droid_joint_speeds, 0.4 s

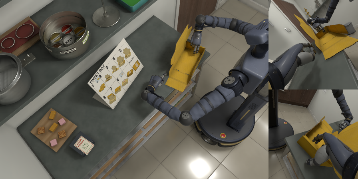R joints 53 28 -46 100 91 -96 -53, 451 -66 865, 0 0 -100, -40 92 0, 73, tips 15 3 124, 21 91 126, 3 90 125, -12 31 64, -21 38 54. L joints 55 69 -64 74 151 -75 -96, 509 334 861, 9 -52 -85, -13 84 -53, 0, tips 33 -80 94, 29 -110 121, 6 -40 66, -9 -37 60, -22 -37 55. Torso joints 598. Base. Camera 43 1029 2392, 34 -31 -89, -79 -61 -9

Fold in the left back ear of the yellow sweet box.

[0.16, -0.05, 0.05, 0.05, 0.07, -0.06, 0.28, 0.24, 0.000, 0.000, 0.000, 0.000, 0.000, 0.000, 0.000, 0.000, 0.000, 0.000, 0.000, 0.000, 0.000, 0.000, 0.000, 0.02, -0.08, -0.01, -0.04, -0.07, 0.01, 0.02, 1.00, 0.000, 0.000, 0.000, 0.000, 0.000, 0.000, 0.000, 0.000, 0.000, 0.000, 0.000, -0.004, 0.000, 0.000, 0.000, 0.000, 0.000, 0.000, 0.000]
